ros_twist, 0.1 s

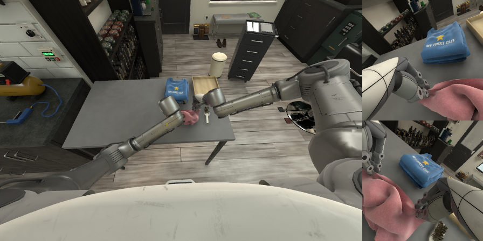R 614 -123 54, -4 10 -99, 95 30 -1, 0, tips 17 39 135, 28 54 136, 6 57 136, -11 52 132. L 591 50 59, 5 -10 -99, -88 -47 0, 0, tips 16 -39 135, 26 -53 135, 7 -54 136, -11 -51 132. Base. Camera 125 -5 683, 54 -3 -84, -5 -100 0

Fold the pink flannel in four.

right_twist: {linear: {x: 0.003, y: -0.004, z: 0.043}, angular: {x: 0.00, y: 0.00, z: 0.00}}
right_gripper: {position: 0.000}
right_thumb: {thumb_x: 0.000, thumb_y: 0.000, thumb_z: 0.000}
right_index: {index_x: 0.000, index_y: 0.000, index_z: 0.000}
right_middle: {middle_x: 0.000, middle_y: 0.000, middle_z: 0.000}
right_ring: {ring_x: 0.000, ring_y: 0.000, ring_z: 0.000}
left_twist: {linear: {x: -0.001, y: 0.016, z: 0.024}, angular: {x: 0.01, y: 0.05, z: -0.15}}
left_gripper: {position: 0.000}
left_thumb: {thumb_x: 0.000, thumb_y: 0.000, thumb_z: 0.000}
left_index: {index_x: 0.000, index_y: 0.000, index_z: 0.000}
left_middle: {middle_x: 0.000, middle_y: 0.000, middle_z: 0.000}
left_ring: {ring_x: 0.000, ring_y: 0.000, ring_z: 0.000}
cmd_vel: {linear: {x: 0.000, y: 0.000}, angular: {z: 0.00}}
